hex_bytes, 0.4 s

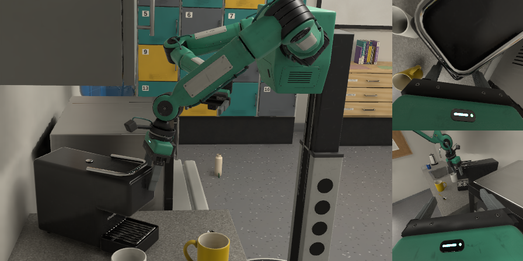R 41 426 1553, -35 21 -91, -93 -1 36, 110. L -110 525 1169, -24 97 -8, -32 0 95, 72. Camera 712, 1 31 95, 100 -4 0

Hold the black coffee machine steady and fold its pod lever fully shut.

7FE80D7FE8008008000005A27FA66A7F87FB810009
